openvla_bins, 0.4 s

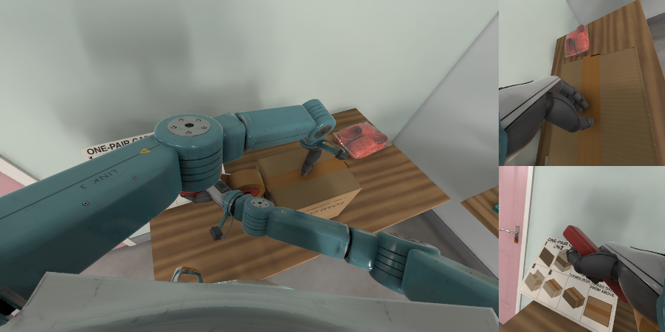R -162 80 589, -70 32 64, -33 -94 10, 0, tips 60 71 93, 21 36 77, 5 40 68. L 176 10 637, -16 78 61, -51 46 -73, 20, tips 15 -29 125, 21 -64 125, 4 -65 125. Base. Head 4 54. Camera 1553, 0 -59 -81

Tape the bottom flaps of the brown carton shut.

129 127 126 127 125 128 1 128 128 128 128 128 128 128 127 125 128 128 128 128 128 128 76 128 128 128 128 128 128 128 128 128 128 128 128 128 128
